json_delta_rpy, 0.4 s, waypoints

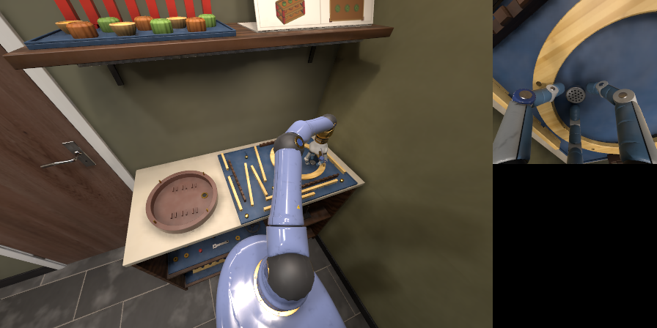R 489 -437 875, -1 -5 -100, 86 51 -3, 39, tips 0 -27 147, 24 14 147, -24 14 146. Base. Camera 15 124 1529, 65 -23 -73, -33 -94 0

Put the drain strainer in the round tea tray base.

{"arm": {"position": {"x": 0.2, "y": 0.0, "z": -0.2}, "rotation": {"roll": 0.5, "pitch": -0.6, "yaw": -0.5}, "grip": 0.19, "thumb": {"thumb_x": 0.0, "thumb_y": 7.5, "thumb_z": 0.0}, "index": {"index_x": -7.1, "index_y": -4.4, "index_z": 0.0}, "middle": {"middle_x": 4.5, "middle_y": -2.9, "middle_z": 0.0}}, "base": {"forward": 0.1, "left": -0.1, "turn_left": 0.0}}
